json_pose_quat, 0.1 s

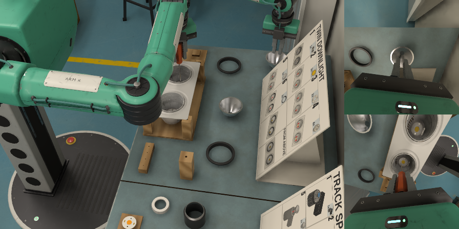R 493 101 947, 1 -2 -100, -85 -52 0, 25. L 806 252 881, 0 0 -100, 98 -17 0, 9. Base. Camera 738 -957 1868, -18 65 -74, 98 19 -6
{"right": {"position": [0.493, 0.101, 0.947], "rotation": [0.005, 0.872, -0.489, 0.007], "gripper": 0.025}, "left": {"position": [0.806, 0.252, 0.881], "rotation": [0.001, -0.766, -0.643, 0.002], "gripper": 0.009}, "base": [0.000, 0.000, 0.000]}

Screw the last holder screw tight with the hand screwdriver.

{"right": {"position": [0.493, 0.101, 0.949], "rotation": [0.004, 0.872, -0.490, 0.007], "gripper": 0.000}, "left": {"gripper": 0.010}}
